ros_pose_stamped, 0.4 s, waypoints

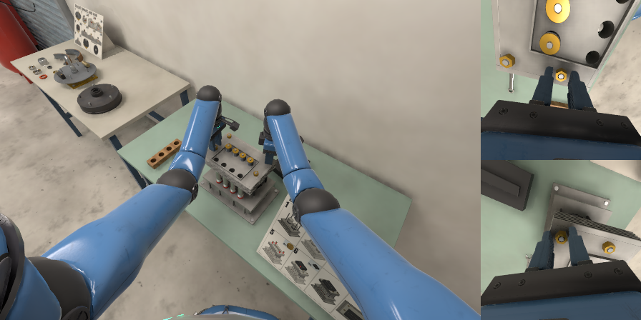R 657 -6 247, 0 0 -100, -100 6 0, 27. L 682 211 254, -1 0 -100, -91 40 1, 27. Base. Camera 105 13 924, 61 10 -79, 17 -99 0
right_pose: {position: {x: 0.6575, y: -0.0059, z: 0.2469}, orientation: {x: -0.685, y: 0.728, z: 0.002, w: 0.001}}
right_gripper: {position: 0.0271}
left_pose: {position: {x: 0.6816, y: 0.2108, z: 0.2536}, orientation: {x: 0.546, y: -0.838, z: -0.003, w: 0.002}}
left_gripper: {position: 0.0270}
base: {forward: 0.0000, left: 0.0000, turn_left: 0.000}

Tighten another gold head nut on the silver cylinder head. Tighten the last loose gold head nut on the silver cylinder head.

right_pose: {position: {x: 0.6573, y: -0.0059, z: 0.2475}, orientation: {x: -0.927, y: 0.375, z: 0.002, w: 0.000}}
left_pose: {position: {x: 0.6815, y: 0.2100, z: 0.2514}, orientation: {x: 0.846, y: -0.533, z: -0.001, w: 0.000}}
base: {forward: 0.0000, left: -0.0001, turn_left: -0.001}
